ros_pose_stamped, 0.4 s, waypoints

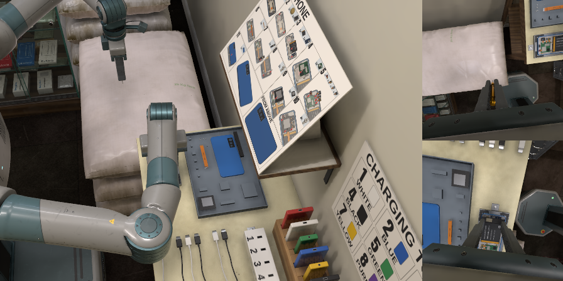R 560 -48 43, 0 0 -100, -100 2 0, 47. L 470 292 141, 0 0 -100, 0 -100 0, 10. Base. Camera 474 -846 1219, 17 59 -79, 98 -21 5
right_pose: {position: {x: 0.5597, y: -0.0481, z: 0.0428}, orientation: {x: -0.702, y: 0.712, z: 0.001, w: 0.001}}
right_gripper: {position: 0.0472}
left_pose: {position: {x: 0.4703, y: 0.2922, z: 0.1406}, orientation: {x: 1.000, y: 0.001, z: 0.000, w: 0.001}}
left_gripper: {position: 0.0103}
base: {forward: 0.0000, left: 0.0000, turn_left: 0.000}

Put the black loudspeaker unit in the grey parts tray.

right_pose: {position: {x: 0.6041, y: -0.0662, z: 0.0463}, orientation: {x: -0.822, y: 0.570, z: -0.009, w: 0.004}}
right_gripper: {position: 0.0424}
left_gripper: {position: 0.0000}
